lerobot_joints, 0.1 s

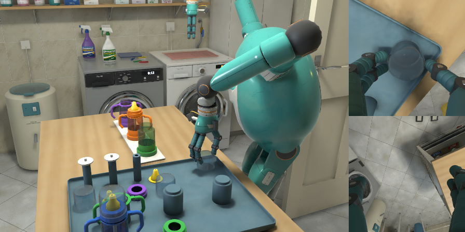R joints 0 136 38 107 138 -92 -51, 336 -284 338, 0 0 -100, 0 100 0, 126, tips 0 -75 146, 12 74 147, -12 74 147. L joints 57 122 -72 128 -81 57 -111, 265 467 49, -1 1 -100, -69 -72 0, 58, tips 0 37 146, 12 -37 147, -12 -37 147. Torso joints 468. Base. Camera 300 1451 580, 7 -93 -37, -100 -7 0
{"right_j1.pos": 0.0, "right_j2.pos": 135.7, "right_j3.pos": 38.3, "right_j4.pos": 106.9, "right_j5.pos": 138.2, "right_j6.pos": -92.3, "right_j7.pos": -51.1, "right_grip.pos": 100, "right_thumb_x.pos": 0.0, "right_thumb_y.pos": -74.9, "right_thumb_z.pos": 145.6, "right_index_x.pos": 11.5, "right_index_y.pos": 73.6, "right_index_z.pos": 146.7, "right_middle_x.pos": -11.5, "right_middle_y.pos": 73.6, "right_middle_z.pos": 146.7, "left_j1.pos": 57.4, "left_j2.pos": 121.7, "left_j3.pos": -72.0, "left_j4.pos": 128.4, "left_j5.pos": -80.7, "left_j6.pos": 57.2, "left_j7.pos": -111.2, "left_grip.pos": 46, "left_thumb_x.pos": 0.0, "left_thumb_y.pos": 37.4, "left_thumb_z.pos": 145.5, "left_index_x.pos": 11.5, "left_index_y.pos": -37.0, "left_index_z.pos": 146.6, "left_middle_x.pos": -11.5, "left_middle_y.pos": -37.4, "left_middle_z.pos": 146.7, "t1.pos": 467.9, "forward.pos": 0.0, "left.pos": 0.0, "turn_left.pos": 0.0}

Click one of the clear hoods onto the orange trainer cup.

{"right_j1.pos": 0.0, "right_j2.pos": 135.7, "right_j3.pos": 38.3, "right_j4.pos": 106.9, "right_j5.pos": 138.2, "right_j6.pos": -92.3, "right_j7.pos": -51.1, "right_grip.pos": 100, "right_thumb_x.pos": 0.0, "right_thumb_y.pos": -74.9, "right_thumb_z.pos": 145.6, "right_index_x.pos": 11.5, "right_index_y.pos": 73.6, "right_index_z.pos": 146.7, "right_middle_x.pos": -11.5, "right_middle_y.pos": 73.6, "right_middle_z.pos": 146.8, "left_j1.pos": 57.4, "left_j2.pos": 121.7, "left_j3.pos": -72.0, "left_j4.pos": 128.4, "left_j5.pos": -80.7, "left_j6.pos": 57.2, "left_j7.pos": -111.2, "left_grip.pos": 38, "left_thumb_x.pos": 0.0, "left_thumb_y.pos": 34.6, "left_thumb_z.pos": 145.1, "left_index_x.pos": 11.5, "left_index_y.pos": -33.5, "left_index_z.pos": 146.6, "left_middle_x.pos": -11.5, "left_middle_y.pos": -32.3, "left_middle_z.pos": 146.7, "t1.pos": 467.9, "forward.pos": -0.1, "left.pos": 0.2, "turn_left.pos": 0.0}
